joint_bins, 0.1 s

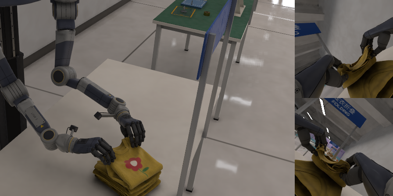R joints -38 26 53 58 -89 35 63, 668 -54 111, 73 34 -59, 54 25 81, 4, tips 16 39 123, 22 59 126, 4 59 126, -12 52 122, -28 54 109. L joints -33 25 51 59 -92 37 68, 667 73 112, 72 -35 -60, -55 26 -80, 4, tips 17 -41 123, 20 -60 126, 5 -59 125, -12 -53 122, -28 -55 109. Torso joints 654. Base. Camera 1438 -899 1051, -52 69 -50, 76 64 11

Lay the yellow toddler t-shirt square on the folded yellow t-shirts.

128 127 128 128 129 128 128 0 128 128 128 128 128 128 128 128 128 128 128 128 128 128 128 127 126 127 130 126 127 132 0 128 128 128 128 128 128 128 128 128 128 128 128 128 128 128 128 128 128 128
